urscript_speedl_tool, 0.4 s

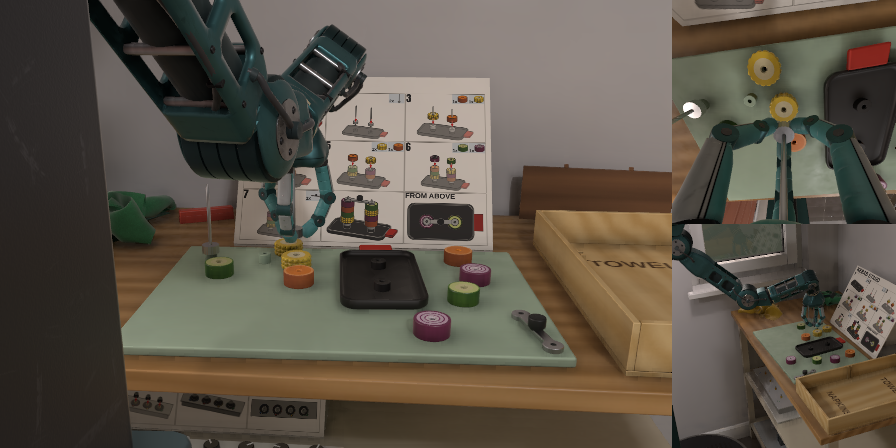R -58 256 843, -1 100 1, 77 1 -64, 19, tips 0 -18 152, 15 9 152, -15 9 152. Camera 331, 0 28 96, 100 0 0

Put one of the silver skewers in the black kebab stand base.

speedl(in_tool([0.011, 0.125, 0.003, 0.00, 0.01, -0.26]), a=5)
rq_move(247)
set_thumb([0.000, 0.000, 0.000])
set_index([0.000, 0.000, 0.000])
set_middle([0.000, 0.000, 0.000])
